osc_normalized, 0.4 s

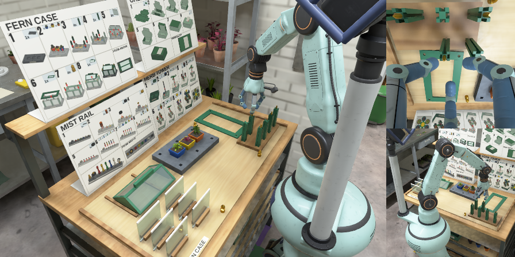R 341 -263 173, 0 0 -100, 52 85 0, 42, tips 0 -29 147, 25 14 147, -25 14 147. Base. Camera -25 793 810, 44 -69 -57, -84 -54 0

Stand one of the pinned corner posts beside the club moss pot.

[-0.032, -0.042, -0.118, 0.012, -0.006, 0.022, 0.42, 0.000, 0.000, 0.000, 0.000, 0.000, 0.000, 0.000, 0.000, 0.000, 0.000, 0.000, 0.000]
